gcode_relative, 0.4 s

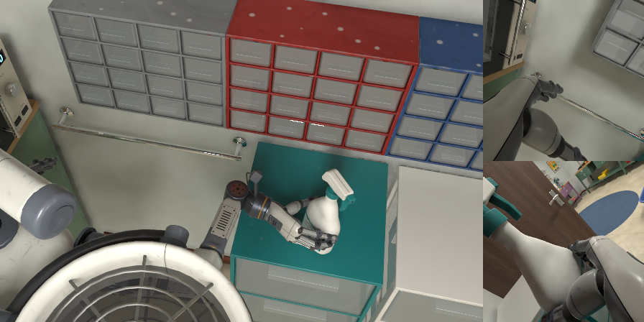R 409 -530 1001, 44 -88 -16, -89 -45 0, 96, tips 14 -8 123, 20 106 124, 3 104 125, -13 104 121, -28 99 105. L 374 140 1004, 61 -65 -45, -77 -62 -16, 96, tips 15 12 123, 21 -106 124, 4 -106 125, -13 -107 122, -28 -104 102. Camera -272 -450 2070, 60 11 -79, 21 -98 2

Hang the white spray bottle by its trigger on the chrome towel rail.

T1 G91 G1 X-0.8 Y-0.3 Z0.8 A0.0 B0.0 C0.0 S82.8
T1 M100 (thumb) -0.7 -1.7 -0.1
